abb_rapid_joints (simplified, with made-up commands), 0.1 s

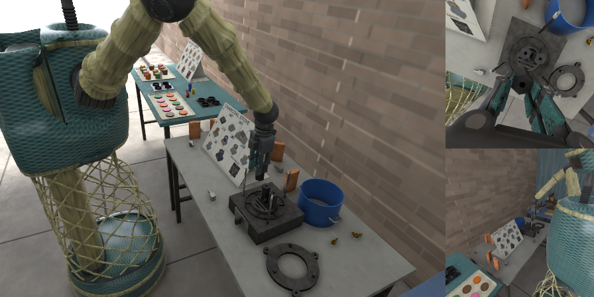R joints 160 46 -17 116 -56 -41 8, 551 -562 273, 0 1 -100, 6 -100 -1, 31. Torso joints 705. Base. Camera 14 -1231 892, 41 73 -54, 88 -47 3
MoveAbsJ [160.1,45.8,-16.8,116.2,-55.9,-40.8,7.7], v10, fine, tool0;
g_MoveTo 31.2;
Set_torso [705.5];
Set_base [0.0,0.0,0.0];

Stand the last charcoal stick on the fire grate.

MoveAbsJ [156.5,46.4,-17.4,114.6,-57.1,-37.7,10.3], v300, fine, tool0;
g_MoveTo 19.4;
